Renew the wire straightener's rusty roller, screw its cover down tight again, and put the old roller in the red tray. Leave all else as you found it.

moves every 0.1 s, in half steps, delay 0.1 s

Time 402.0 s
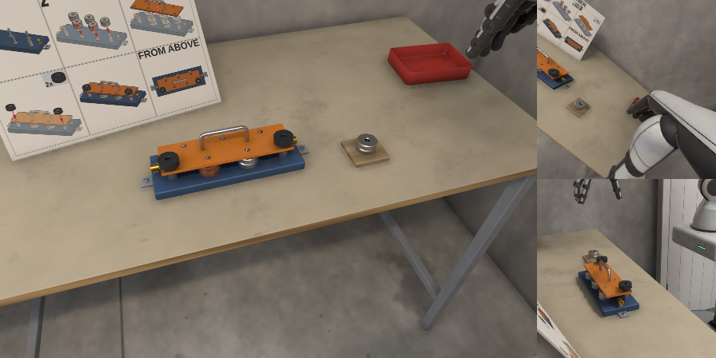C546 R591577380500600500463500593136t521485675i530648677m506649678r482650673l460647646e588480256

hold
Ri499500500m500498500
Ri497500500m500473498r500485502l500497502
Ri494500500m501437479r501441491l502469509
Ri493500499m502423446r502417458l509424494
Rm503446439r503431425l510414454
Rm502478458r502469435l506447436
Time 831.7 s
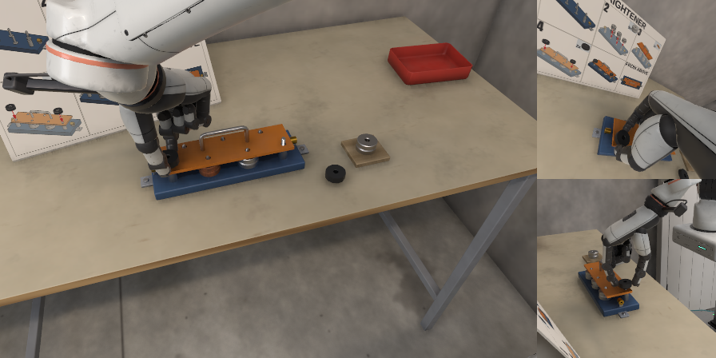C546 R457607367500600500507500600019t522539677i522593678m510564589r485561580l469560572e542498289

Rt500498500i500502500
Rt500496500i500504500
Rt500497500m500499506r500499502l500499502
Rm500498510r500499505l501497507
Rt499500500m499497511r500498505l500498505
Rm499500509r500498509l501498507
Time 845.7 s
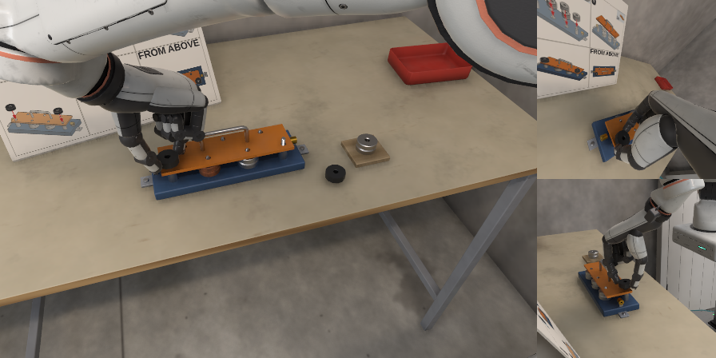C546 R456607367500600499556500583017t522540677i521592678m509564589r486560580l469559573e530510293

R504496499500480502500t499510497
R504496499502480500500
R502496500502478500500
R502496500500478502500
R504496499500480502500
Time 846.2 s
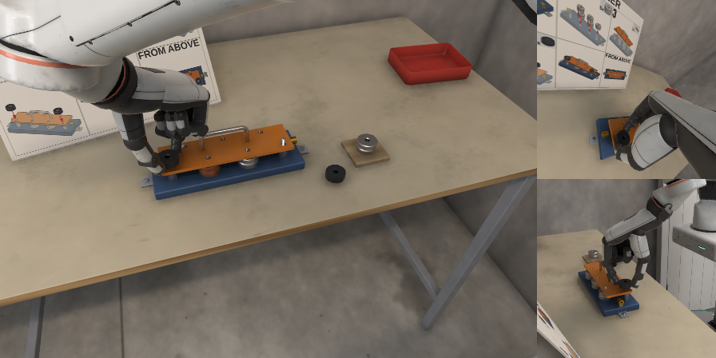C546 R456607367501600500538500593017t522540677i521593678m509564589r486560580l469559573e534505291

R504496499500480500500
R502496500500478500500
R503496497500478502500
R503496497500480502500
R502496500500480500500
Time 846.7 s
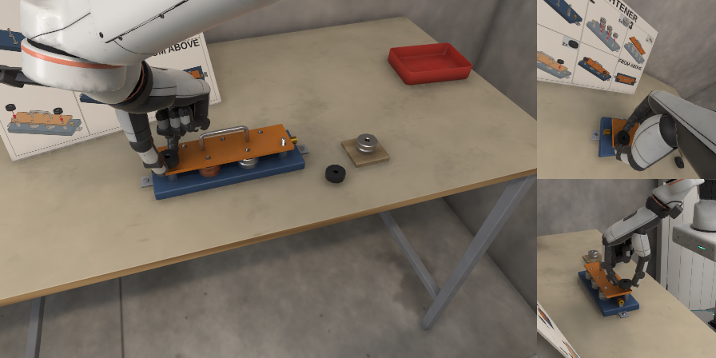C546 R456607367500600500518500598017t522540677i521593678m509564589r486560580l469559573e539500290

R502496500500478500500
R504496499500478502500
R504496499500480502500
R504496499500486500500
hold
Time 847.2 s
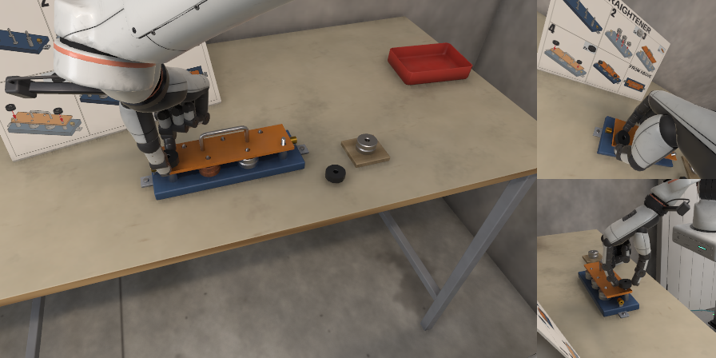C546 R456607367500600500498500600017t522540677i521593678m509564589r486560580l469559573e544497289

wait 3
R502496500
hold
R502494500
hold
R502492500
R502498500
hold
hold
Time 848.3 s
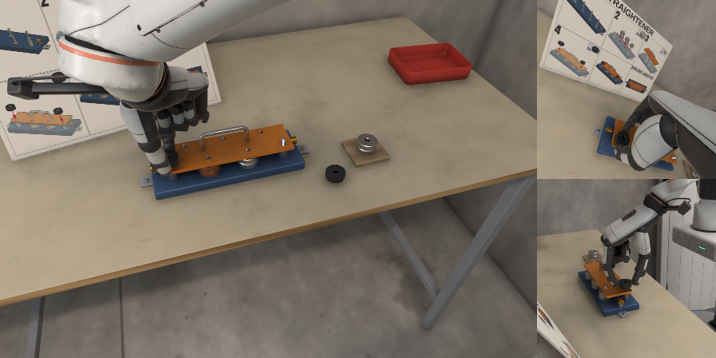C546 R456607367501600500496500600017t522540677i521592678m509564589r486560580l469559573e544497289

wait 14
Rt500505499i501495499
Rt500499500i500499500
Ri500501500
Rt500499500i500502500
Rt500498500i500502500
Rt500498500i500503500
Rt500496500i500504500m500497504r500499502l501498503
Rt500498500m500499508r500497509l500498504
Rm500499508l501497508
Rm499500509r500499504
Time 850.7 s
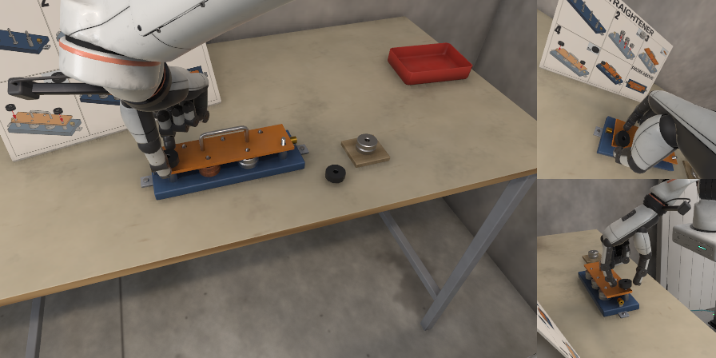C546 R456607367501600500496500600024t522535677i521598678m509562593r486559583l469558575e544497289

Rm499499507r500500503l500500504
Ri500499500m500499505r500500503l500500502
Rm500500503r500499504l500500503
Rm500501503r500500503l501500502
Rr500500503l501500502
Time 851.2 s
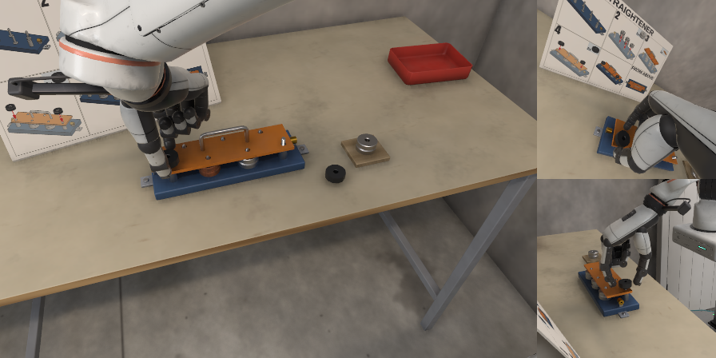C546 R456607367501600500496500600024t522535677i522599678m509561603r486557591l469556583e544497289

Rl501499501
R502498500500508500500
R502498500500522500500
R503498497500532500500
R502498500500534500500
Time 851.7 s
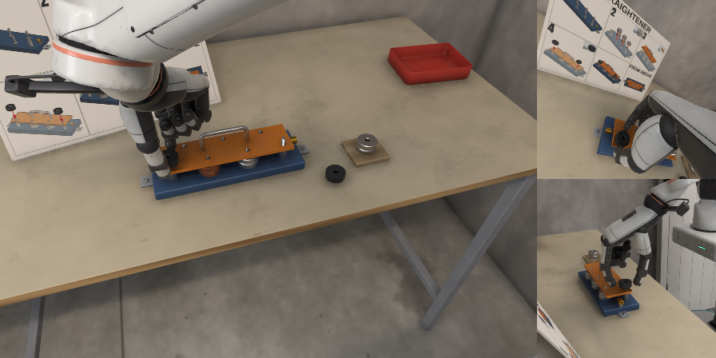C546 R456607367501600500503500600024t522535677i522599678m509562605r486557594l470555585e542498289

R502498500500534500500
R502498500500534500500
R504498499500534500500
R504498499500532498500
R502498500500532498500
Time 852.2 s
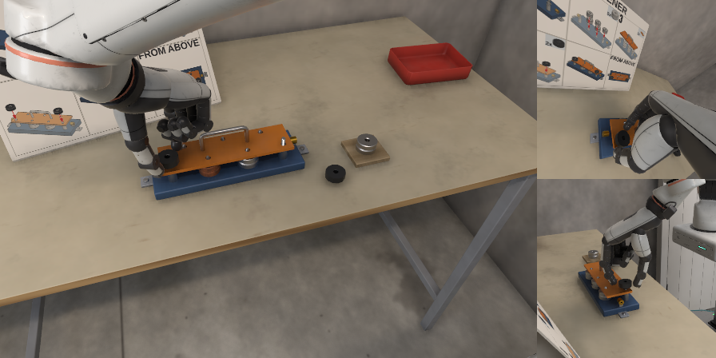C546 R456607367500600500535500594024t522535677i522599678m509562605r486557594l470555585e536504291

R502498500500534500500
R502498500500532500500
R502498500500530498500
R502500500500530498500
R504500499500530500500
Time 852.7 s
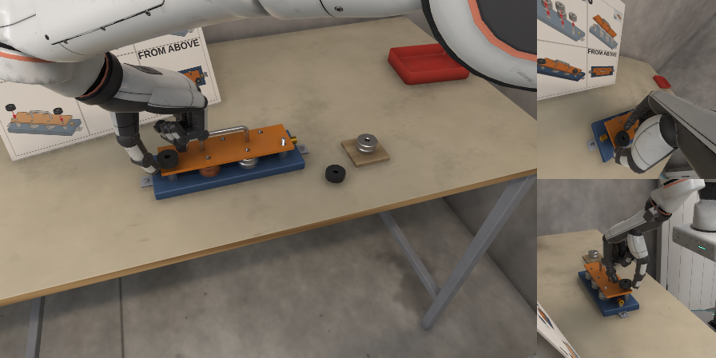C546 R456606367500600500562500579024t522535677i522598678m509562605r486557594l470555585e528512294

R504498501500530500500
R502498500500530500500
R502500500500520500500
hold
hold
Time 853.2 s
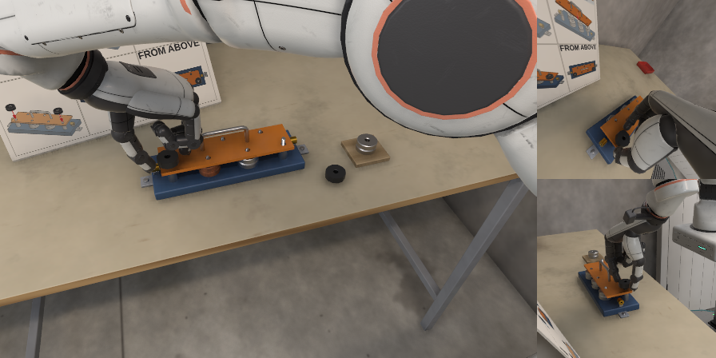C546 R456607368500600500580500560024t522535677i522598678m509562605r486557594l470555585e523520298

R501496498498500500500
hold
R504498499500500500500
hold
hold
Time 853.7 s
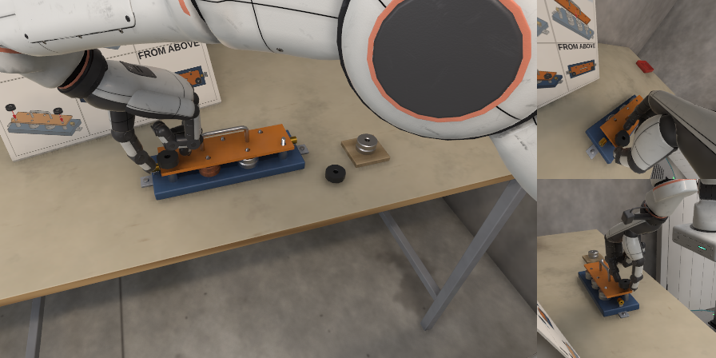C546 R456607367500600500581500559024t522535677i522598678m509562605r486557594l470555585e523520298

Rt500502500i500498500
Rt500506500i500494500
Ri500494500
Rt500505500i500493500
Rt499500500i500493500
Rt500504499i500496499r500500499
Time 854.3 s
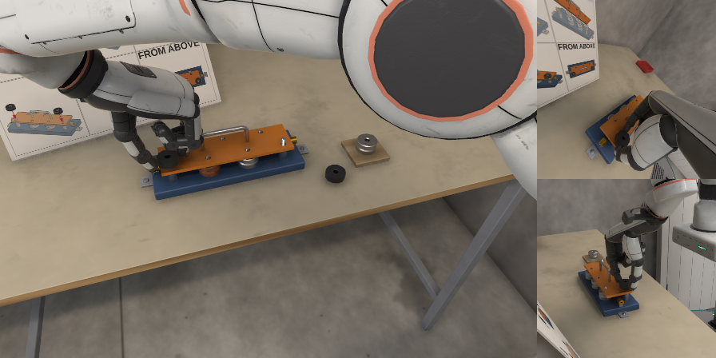C546 R456607367500600500580500559018t522539677i522593679m509562605r486557594l470555585e523520298

Rt500508498i500493497m500500497r500500497l500501498
Rt500512497i501490496m500499495r500500496l501500496
Rm500500495r500500496l501501496
Rm500500495r500500496l501501496
Rm500500496r500500496l501501496
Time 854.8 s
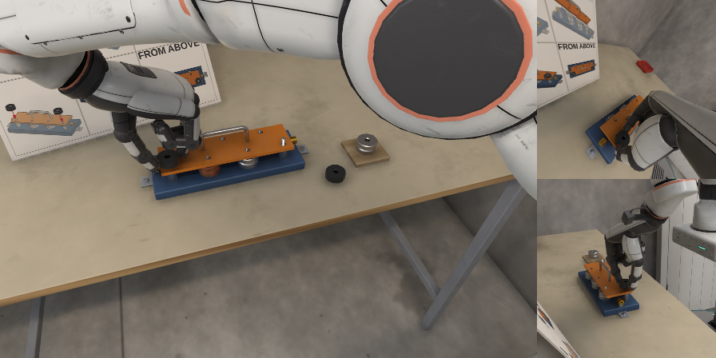C546 R456607367500600500580500559016t521540677i521592678m509562600r486557589l470556580e523520298

Rm500500496r500501496
Rm500500496r500501496l500501497
Rm500500496r499501496l500501497
Rm500500496r499501496l500501497
Rm500500496l500501497
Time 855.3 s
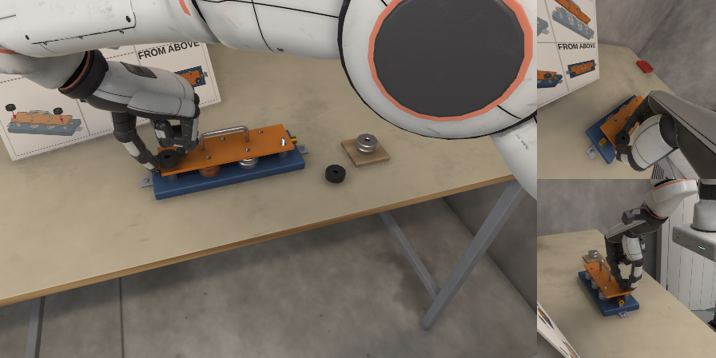C546 R456607367500600500580500559016t521540677i521592678m509562594r486558583l470558575e523520298

hold
Rm500501497r500502498l500501498
hold
hold
R502496500500496500500m500501500r499502499
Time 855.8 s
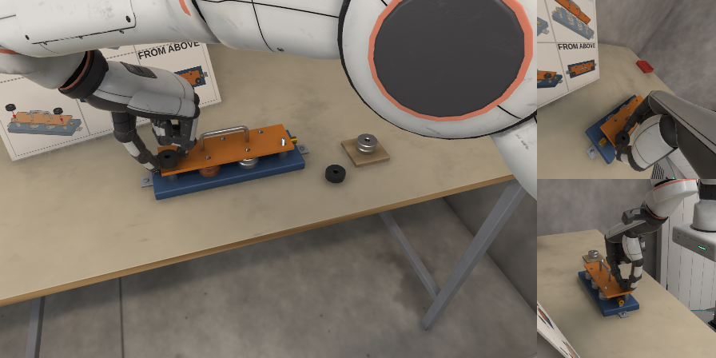C546 R456607367500600500580500559017t521540677i521592678m509563589r486560580l469559572e523520298

R502496500500484500500
R504496499500474500500
R504496499500470500500
R504496499500470500500
R502494500502468501500
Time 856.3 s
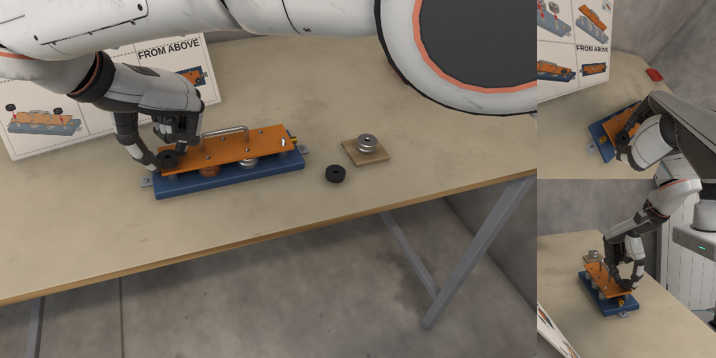C546 R456607367501600499568500574017t522540677i521592678m509564589r485561579l469559572e526515296

R501494498502468501500
R503494497500470500500
R504496499500468500500
R502498500500466502500
R504496499500466502500
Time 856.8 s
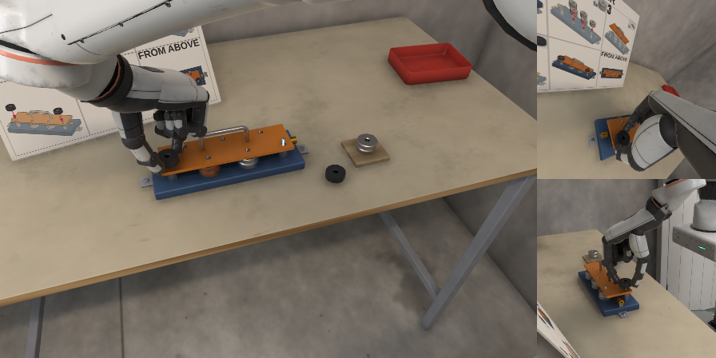C546 R456607367501600500542500591017t522540677i521592678m509564589r485561579l469559572e533507292

R504496499500468502500
R502496500500468502500
R502496500500468500500
R504496499500466500500
R504496499500466502500
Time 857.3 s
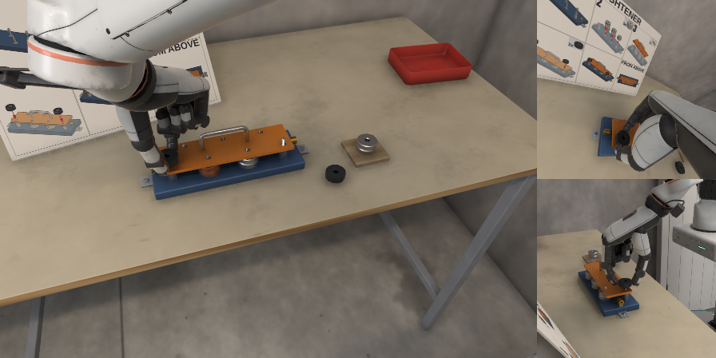C546 R456606367501600500512500599017t522540677i521592678m509564589r485561579l469559572e540500290

R504496499500466502500
R504496499500466502500
R502496500500466502500
R502496500500468502500
R504498499500478502500
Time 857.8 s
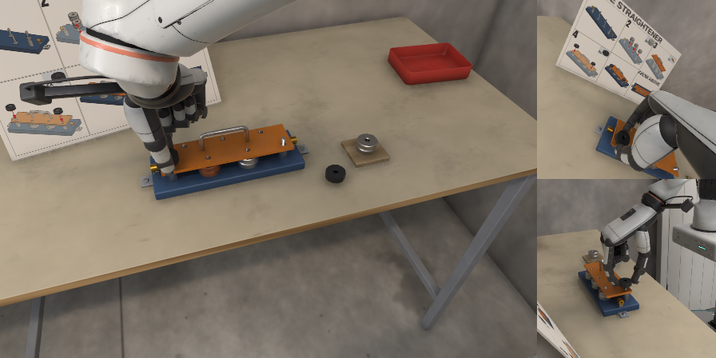C546 R457606367501600500479500598017t522540677i521592678m509564589r485561579l469559572e547495289

R504496499500490502500
R502496500
hold
R502498500500500500500
hold
R504496499
hold
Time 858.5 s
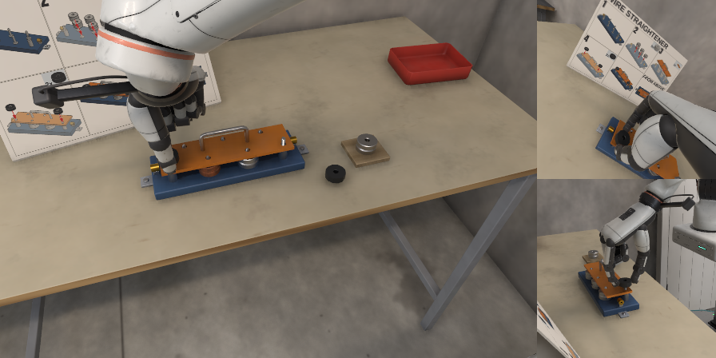C546 R457606367501600501471500596017t522540677i521592678m509564589r485561579l469559572e549494289

R502494500
hold
R501494498
hold
hold
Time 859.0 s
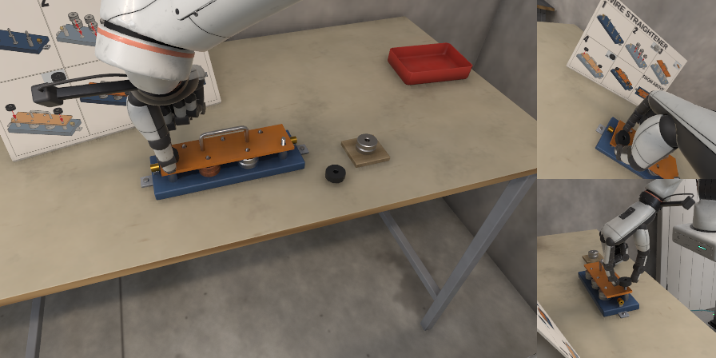C546 R457605367501600501472500596017t522540677i521592678m509564589r485561579l469559572e549494289

R504496499
hold
hold
R502496500
hold
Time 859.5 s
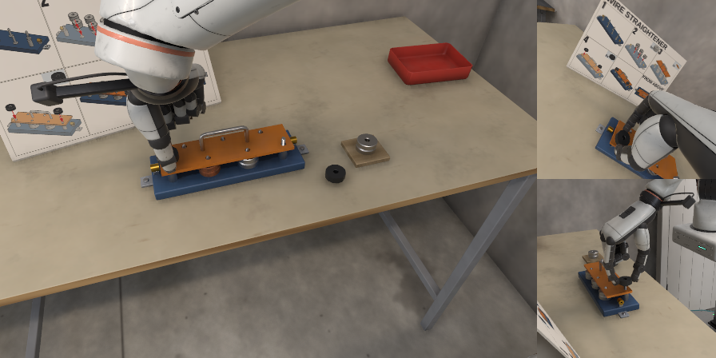C546 R457605367501600501472499596017t522540677i521592678m509564589r485561579l469559572e549493288

hold
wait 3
R502492500
R502488500
R502486500
R502484500
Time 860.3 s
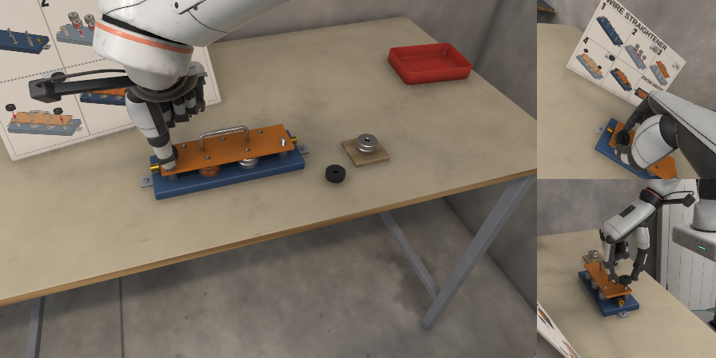C546 R457604367501600501472499596017t522540677i521592678m509564589r485561579l469559572e549493288

R502480500
R501476496
R496478491
R487482483
R480492472
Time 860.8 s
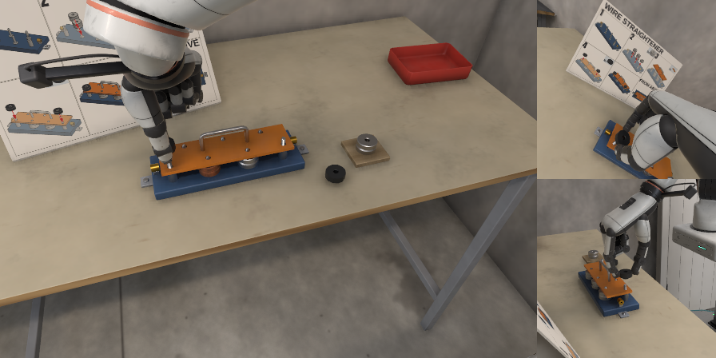C546 R456599366500600501472499596017t522540677i521592678m509564589r485561579l469559572e551492287

R474502463t499510498i502489498
R468508455
R464510449
R464514447
R467522451
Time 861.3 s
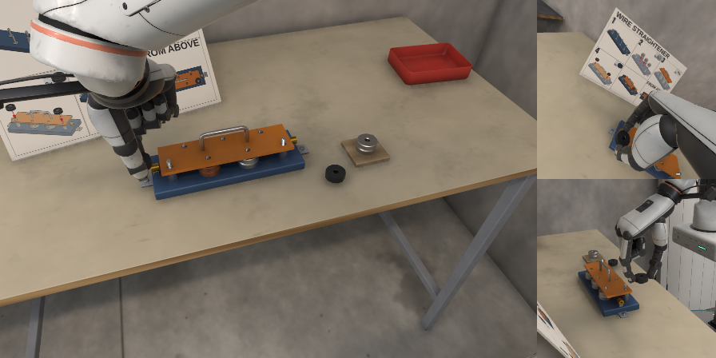C546 R448600356501600501472499596017t520540677i522592678m509564589r485561579l469559572e547494284

R471534458
R479542468
R489546480
R498540490
R501532496
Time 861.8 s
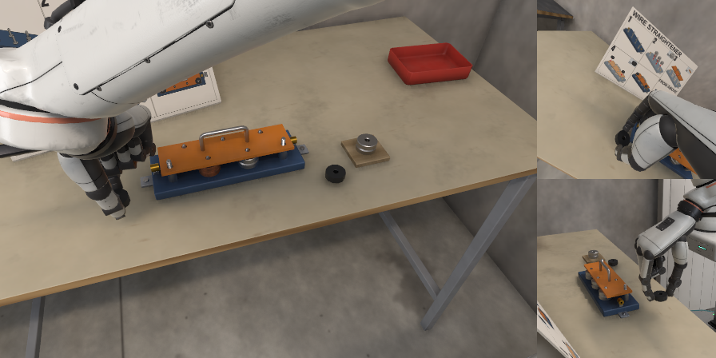C546 R441609347501600501472499596017t520540677i522592678m509564589r485561579l469559572e540498283

R501524498
R501518498
R501514498
R501510498
R501510498
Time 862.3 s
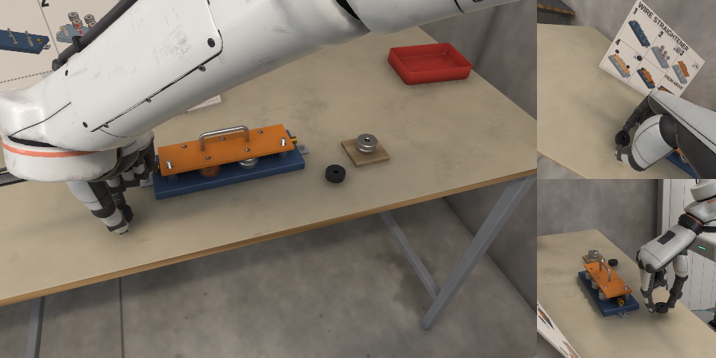C546 R440617346501600501471500596017t520540677i522592678m509564589r485561579l469559572e537500284

Rt501510498i501489497
hold
hold
hold
R502500500
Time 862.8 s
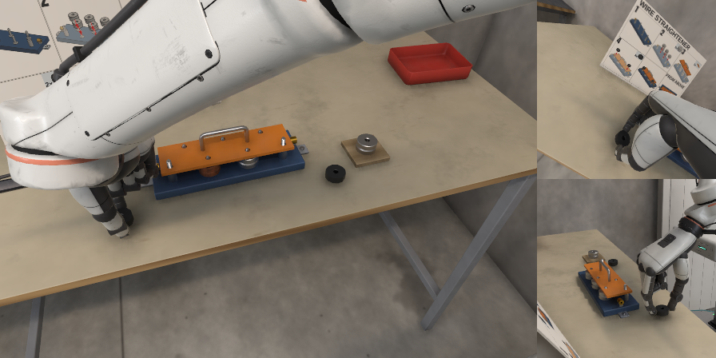C546 R440619345501600501472500596017t521540677i521592678m509564589r485561579l469559572e536500284

hold
R504502499
hold
hold
R502498500
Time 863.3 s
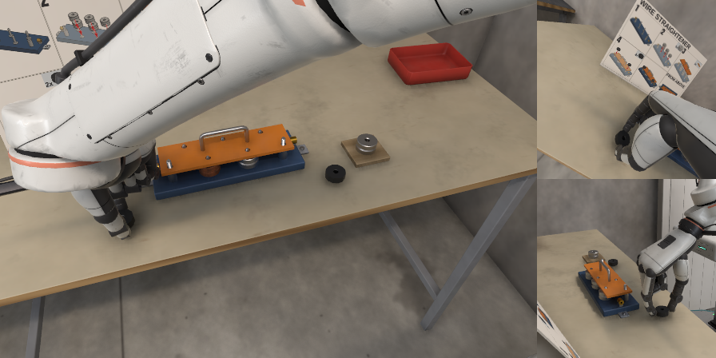C546 R440620345501600501472500596017t521540677i521592678m509564589r485561579l469559572e536501284

R502500500
R502502500
R502502500
Rt502511497
R501500498
R501502498
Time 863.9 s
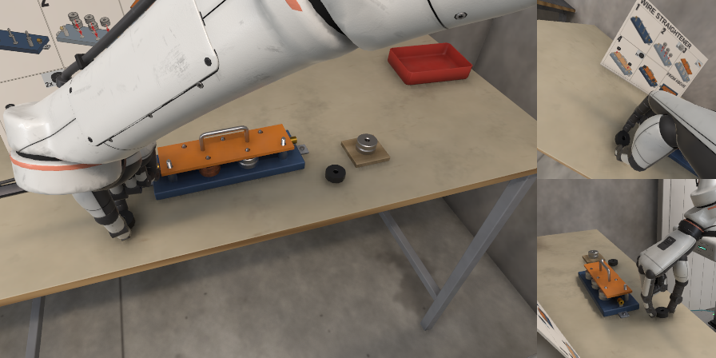C546 R440620345501600501472500596017t521540677i521592678m509564589r485561579l469559572e536501284

hold
R502498500
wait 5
Rt500506499i501494499
Rt500501500i500499500
Rt500499500i500501500
Rt500498500i500501500
Rt500498500i500502500
Rt500498500i500503500
Rt500495500i500506500m500500503r500499502l500499502
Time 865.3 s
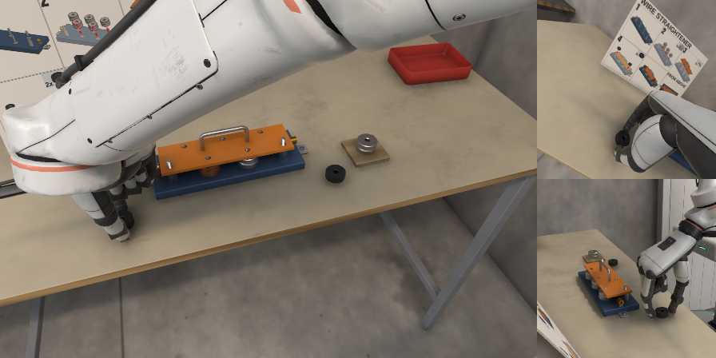C546 R440621345501600501472500596020t522538677i521594678m509564589r485561579l469559572e536501284

Rt500496500m500498509r500497509l501497507
Rm500499508r500498506l501498505
Rm499500509r501496506l501498508
Rm499500503r501497505
Rm500500503l501499506
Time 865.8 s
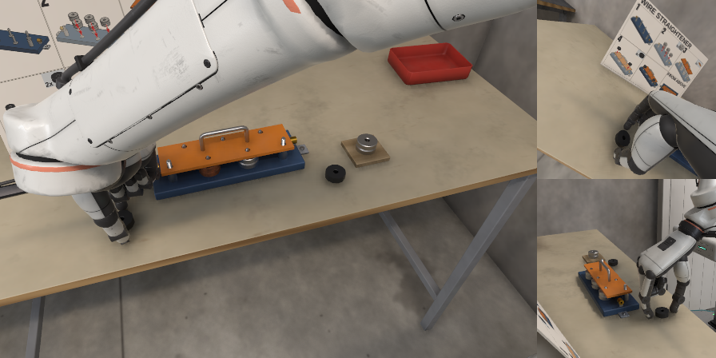C546 R440621345501600501472500596027t522533677i521600678m509563598r486558587l469556579e536501284

Rm500500503r500500503
hold
Rm500500503r499501502
R502492500m500500502
R502484500m500500502r500501502
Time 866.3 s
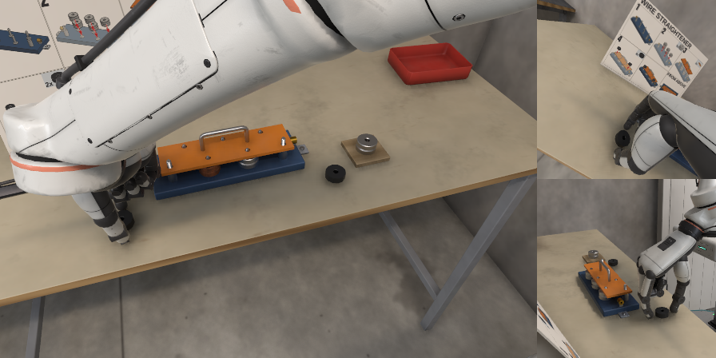C546 R440621345501600501472500596027t522533677i521600678m509562603r486556592l470555584e536501284

R502474500r500501501
R501466498m500500501
R503458497t500495500i500504499
R503450497t500490500i500509499
R504438501t500489500i500511500
